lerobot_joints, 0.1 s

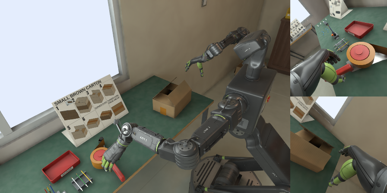R joints 123 52 -99 136 74 -84 87, 399 -154 239, 9 0 -100, 100 -2 9, 96, tips 15 -12 123, 21 104 125, 4 106 125, -12 106 122, -28 104 102. L joints 75 84 -83 89 52 -71 91, 451 615 74, 13 -4 -99, -27 -96 1, 51, tips 15 -14 124, 21 -80 125, 4 -80 125, -12 -81 121, -27 -83 109. Torso joints 321. Base. Camera -120 1002 942, 52 -62 -58, -79 -61 -6
{"right_j1.pos": 122.6, "right_j2.pos": 51.7, "right_j3.pos": -99.4, "right_j4.pos": 136.4, "right_j5.pos": 73.7, "right_j6.pos": -83.6, "right_j7.pos": 87.2, "right_grip.pos": 100, "right_thumb_x.pos": 14.6, "right_thumb_y.pos": -12.3, "right_thumb_z.pos": 122.8, "right_index_x.pos": 20.6, "right_index_y.pos": 104.2, "right_index_z.pos": 124.7, "right_middle_x.pos": 3.8, "right_middle_y.pos": 106.4, "right_middle_z.pos": 125.5, "right_ring_x.pos": -12.5, "right_ring_y.pos": 106.5, "right_ring_z.pos": 121.9, "right_little_x.pos": -28.1, "right_little_y.pos": 104.3, "right_little_z.pos": 102.2, "left_j1.pos": 75.0, "left_j2.pos": 84.1, "left_j3.pos": -83.0, "left_j4.pos": 89.5, "left_j5.pos": 51.6, "left_j6.pos": -71.0, "left_j7.pos": 91.1, "left_grip.pos": 53, "left_thumb_x.pos": 15.0, "left_thumb_y.pos": -13.7, "left_thumb_z.pos": 124.4, "left_index_x.pos": 21.2, "left_index_y.pos": -80.1, "left_index_z.pos": 125.4, "left_middle_x.pos": 4.0, "left_middle_y.pos": -79.9, "left_middle_z.pos": 125.0, "left_ring_x.pos": -12.3, "left_ring_y.pos": -81.4, "left_ring_z.pos": 121.4, "left_little_x.pos": -27.3, "left_little_y.pos": -83.0, "left_little_z.pos": 109.4, "t1.pos": 320.9, "forward.pos": 0.0, "left.pos": 0.0, "turn_left.pos": 0.0}

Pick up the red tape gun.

{"right_j1.pos": 122.6, "right_j2.pos": 51.7, "right_j3.pos": -99.4, "right_j4.pos": 136.4, "right_j5.pos": 73.7, "right_j6.pos": -83.6, "right_j7.pos": 87.1, "right_grip.pos": 100, "right_thumb_x.pos": 14.7, "right_thumb_y.pos": -12.4, "right_thumb_z.pos": 122.8, "right_index_x.pos": 20.9, "right_index_y.pos": 105.4, "right_index_z.pos": 124.0, "right_middle_x.pos": 3.9, "right_middle_y.pos": 106.6, "right_middle_z.pos": 125.5, "right_ring_x.pos": -12.5, "right_ring_y.pos": 106.3, "right_ring_z.pos": 121.6, "right_little_x.pos": -28.0, "right_little_y.pos": 104.5, "right_little_z.pos": 102.3, "left_j1.pos": 70.9, "left_j2.pos": 82.9, "left_j3.pos": -84.8, "left_j4.pos": 88.2, "left_j5.pos": 49.5, "left_j6.pos": -66.3, "left_j7.pos": 95.3, "left_grip.pos": 54, "left_thumb_x.pos": 14.9, "left_thumb_y.pos": -13.6, "left_thumb_z.pos": 124.4, "left_index_x.pos": 21.5, "left_index_y.pos": -80.0, "left_index_z.pos": 125.4, "left_middle_x.pos": 4.0, "left_middle_y.pos": -79.2, "left_middle_z.pos": 125.2, "left_ring_x.pos": -12.3, "left_ring_y.pos": -81.2, "left_ring_z.pos": 121.3, "left_little_x.pos": -27.3, "left_little_y.pos": -83.2, "left_little_z.pos": 108.9, "t1.pos": 320.9, "forward.pos": 0.0, "left.pos": 0.0, "turn_left.pos": 0.0}
